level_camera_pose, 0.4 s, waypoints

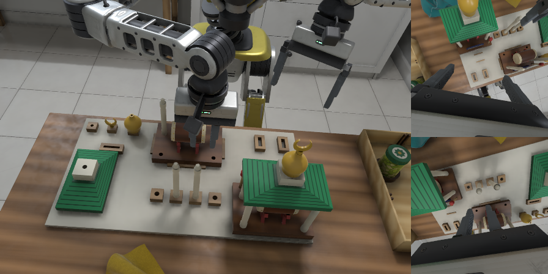R 26 509 427, 0 100 1, -100 0 4, 29. L 229 444 521, -19 94 -29, -85 0 53, 110. Base. Camera 701, 5 76 65, 100 -6 0
R506627357500600501400500504029 L557611380481594471415500553110 B500500500

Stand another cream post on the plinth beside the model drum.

R504634349500600500400500504029
